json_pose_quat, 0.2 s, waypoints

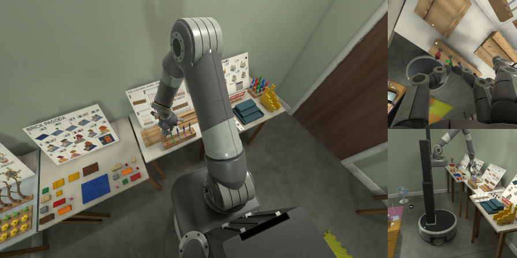R 525 106 953, 10 -2 -100, 67 -74 8, 1, tips 0 -14 176, 30 98 175, 0 10 178, -30 98 175. Base. Head -20 58. Camera 5 133 1764, 50 -18 -85, -34 -94 0
{"arm": {"position": [0.525, 0.106, 0.953], "rotation": [0.029, 0.932, 0.358, 0.041], "gripper": 0.001, "thumb": [0.000, -0.014, 0.176], "index": [0.030, 0.098, 0.175], "middle": [0.000, 0.010, 0.178], "ring": [-0.030, 0.098, 0.175]}, "base": [0.000, 0.000, 0.000], "head": [-0.347, 1.013]}

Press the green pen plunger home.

{"arm": {"position": [0.525, 0.106, 0.971], "gripper": 0.000, "thumb": [0.000, -0.009, 0.174], "index": [0.030, 0.098, 0.176], "middle": [0.000, 0.001, 0.174], "ring": [-0.030, 0.098, 0.176]}, "head": [-0.339, 1.012]}
